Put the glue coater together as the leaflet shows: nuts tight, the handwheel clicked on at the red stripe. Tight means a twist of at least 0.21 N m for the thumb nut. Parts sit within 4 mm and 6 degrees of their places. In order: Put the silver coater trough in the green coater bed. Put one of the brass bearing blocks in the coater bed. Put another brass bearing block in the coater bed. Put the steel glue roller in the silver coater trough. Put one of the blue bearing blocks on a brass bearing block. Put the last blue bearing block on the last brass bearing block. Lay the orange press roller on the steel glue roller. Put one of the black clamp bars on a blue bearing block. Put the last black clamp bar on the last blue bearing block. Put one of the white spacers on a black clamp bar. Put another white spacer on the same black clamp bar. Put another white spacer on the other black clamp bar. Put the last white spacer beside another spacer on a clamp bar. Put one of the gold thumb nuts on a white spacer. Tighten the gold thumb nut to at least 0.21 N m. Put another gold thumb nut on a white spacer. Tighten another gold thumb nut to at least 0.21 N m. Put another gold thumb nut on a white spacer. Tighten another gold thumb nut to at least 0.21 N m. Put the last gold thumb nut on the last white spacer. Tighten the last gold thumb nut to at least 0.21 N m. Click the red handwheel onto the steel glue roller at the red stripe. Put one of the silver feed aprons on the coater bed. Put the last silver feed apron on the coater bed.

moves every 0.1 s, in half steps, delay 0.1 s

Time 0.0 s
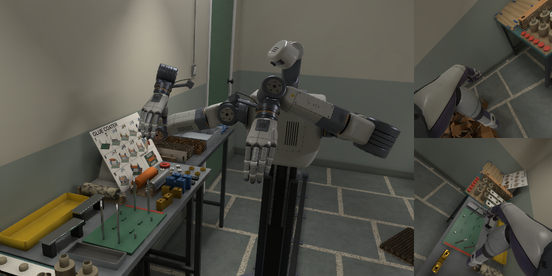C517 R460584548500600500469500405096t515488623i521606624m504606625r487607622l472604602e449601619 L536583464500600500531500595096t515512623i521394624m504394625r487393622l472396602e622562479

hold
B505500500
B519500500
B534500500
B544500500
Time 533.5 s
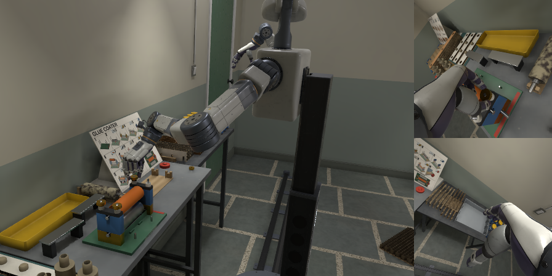C517 R551541730500600500408500540096t515488623i521606624m504606625r487607622l472604602e622557735 L436629549500600500574500567011t511471624i519434626m506456570r490458562l478460557e499568497

Lt498482497i503516496
Lt500482498i501517496
Lt502482497
Lt497498500i503503500
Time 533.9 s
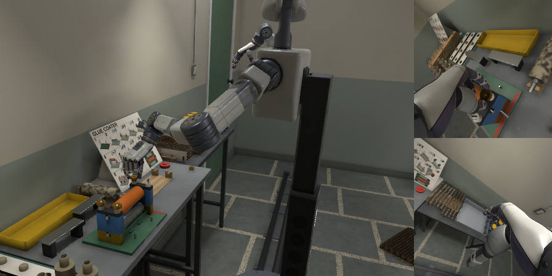C517 R551541730500600500408500540096t515488623i521606624m504606625r487607622l472604602e622557735 L436629550500600500574500567005t502467625i527437626m506456570r490458562l478460557e499568496

Lt496501499i505500499
Li504499499
Lt501504500i499496499
Lt508508500i492493500
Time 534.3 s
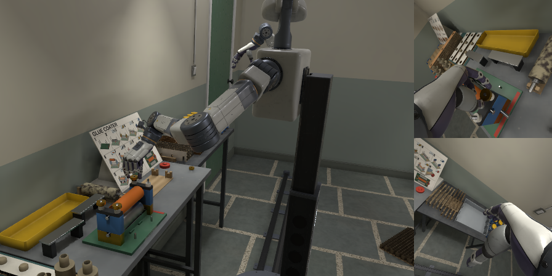C517 R551541730500600500408500540096t515488623i521606624m504606625r487607622l472604602e622557735 L436629550500600500574500567005t498467624i532437625m506456570r490458562l478460557e499568496

Lt514508500i487493500
Lt514506500i486495500
Lt509499500i491501500
Lt504491499i497509499
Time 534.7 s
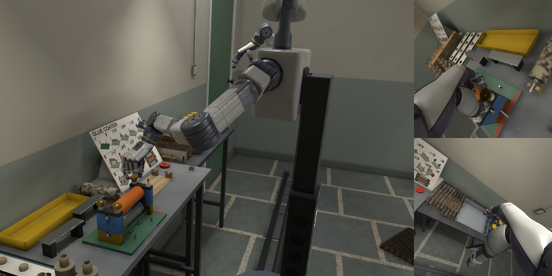C517 R551541730500600500408500540096t515488623i521606624m504606625r487607622l472604602e622557735 L436629550500600500574500567017t513475624i517430625m506456570r490458562l478460557e499568496

Lt502485497i501515497
Lt498486497i502515497
Lt498486497
Li503515496
Lt498485497i504515496
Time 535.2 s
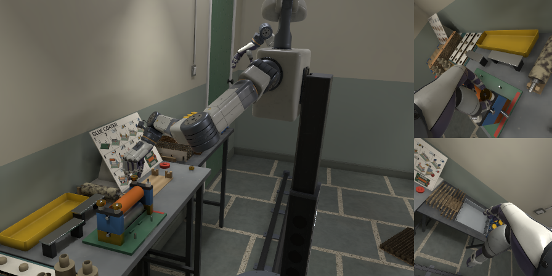C517 R551541730500600500408500540096t515488623i521606624m504606625r487607622l472604602e622557735 L436629550500600500574500567012t513471624i515433626m506456570r490458562l478460557e499568496

Lt497484496i505515495
Lt497483496i505516495
Lt498483497i503516496
Lt500482497i501517496
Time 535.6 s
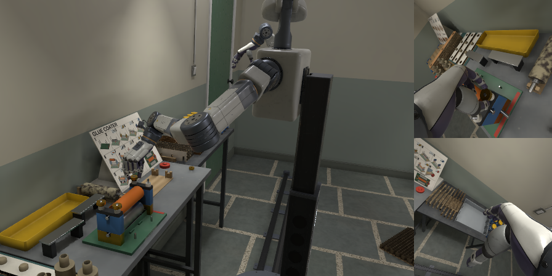C517 R551541730500600500408500540096t515488623i521606624m504606625r487607622l472604602e622557735 L436629550500600500574500567009t507470624i523435625m506456570r490458562l478460557e499568497

hold
Lt496496500i503504500
Lt496499500i504501499
Lt496501500i505500499
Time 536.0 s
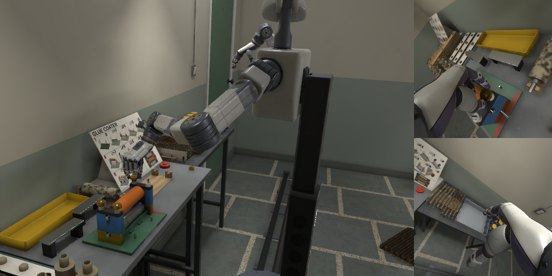C517 R551541730500600500408500540096t515488623i521606624m504606625r487607622l472604602e622557735 L436629550500600500574500567005t500466625i529438626m506456570r490458562l478460557e499568496

L500502500t499503499i501497499
Lt505507500i495494500
Lt512508500i488492500
Lt515507500i486494500
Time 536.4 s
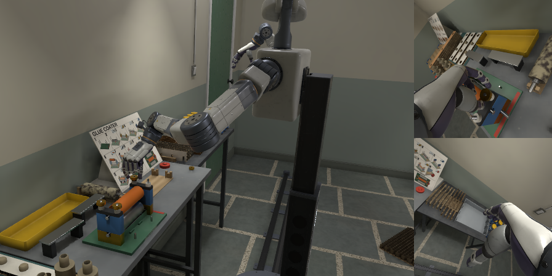C517 R551541730500600500408500540096t515488623i521606624m504606625r487607622l472604602e622557735 L436629549500600500574500567011t501471624i528434625m506456570r490458562l478460557e499568497

Lt511502500i489499500
Lt506494499i495506499
Lt503487498i500513498
Lt502485497i502515497
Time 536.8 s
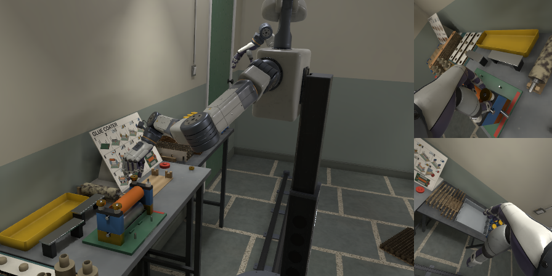C517 R551541730500600500408500540096t515488623i521606624m504606625r487607622l472604602e622557735 L436629549500600500574500567013t514472624i515432625m506456570r490458562l478460557e499568497

Lt498486497i502515497
Li503514496
Lt497486496i503515496
Lt497485496i504515496
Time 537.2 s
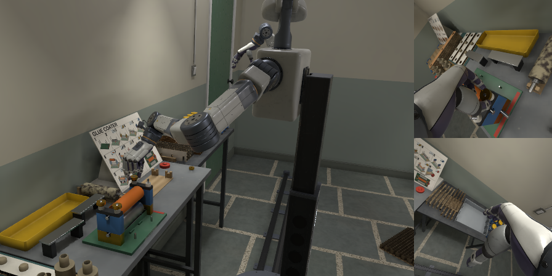C517 R551541730500600500408500540096t515488623i521606624m504606625r487607622l472604602e622557735 L436629550500600500574500567011t512471624i517434626m506456570r490458562l478460557e499568497

Lt497484497i504515496
Lt498483497i504516496
Lt499482497i502516496
Lt501482497i500516495
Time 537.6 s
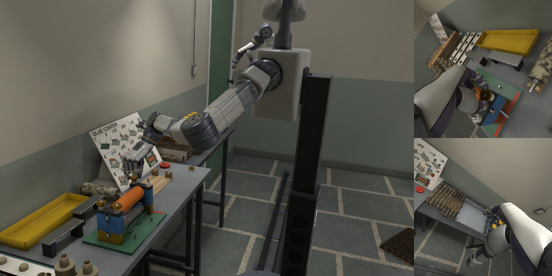C517 R551541730500600500408500540096t515488623i521606624m504606625r487607622l472604602e622557735 L436629550500600500574500567007t504468625i525436626m506456570r490458562l478460557e499568497

Li499516495
Lt497498500i504502500
Lt496501500i505499500
Lt497503500i503497500
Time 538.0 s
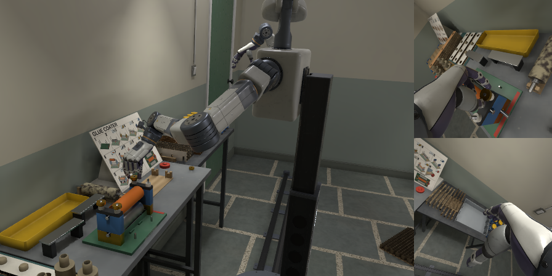C517 R551541730500600500408500540096t515488623i521606624m504606625r487607622l472604602e622557735 L436629550500600500574500567004t499466624i531438626m506456570r490458562l478460557e499568497

Lt502505500i497495500
Lt509508500i490493500
Lt515508500i486493500
Lt514504500i488497500
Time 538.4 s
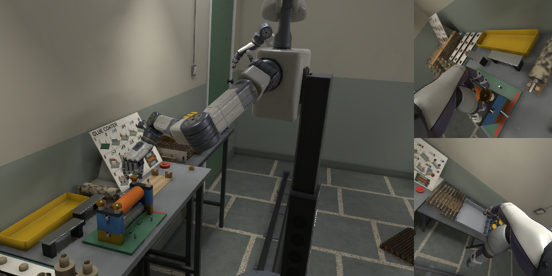C517 R551541730500600500408500540096t515488623i521606624m504606625r487607622l472604602e622557735 L436629550500600500574500567015t507473625i522431626m506456570r490458562l478460557e499568497

Lt508498499i493503499
Lt504490498i498511498
Lt502485497i501515497
Lt499486497i502515497
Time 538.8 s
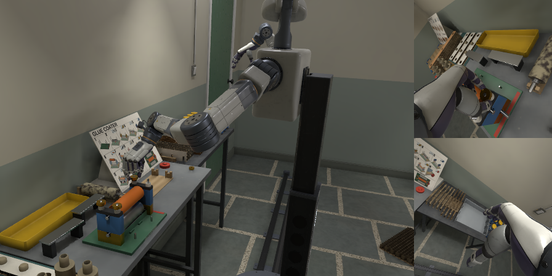C517 R551541730500600500408500540096t515488623i521606624m504606625r487607622l472604602e622557735 L436629549500600500574500567013t515472624i515433625m506456570r490458562l478460557e499568497

Lt498486497
Lt497486497i503514496
Lt497485497i504515496
Lt497484496i505515495
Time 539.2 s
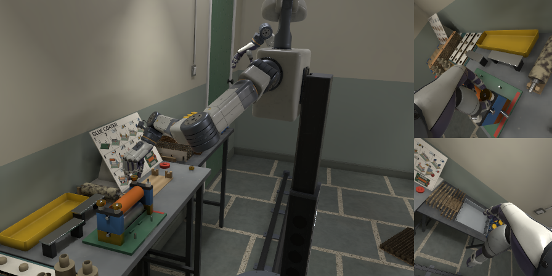C517 R551541730500600500408500540096t515488623i521606624m504606625r487607622l472604602e622557735 L436629550500600500574500567012t511471625i518434626m506456570r490458562l478460557e499568497

Lt498483496i504516495
Lt499482497i503516496
Lt500482498i501516496
Lt502482498i499516496
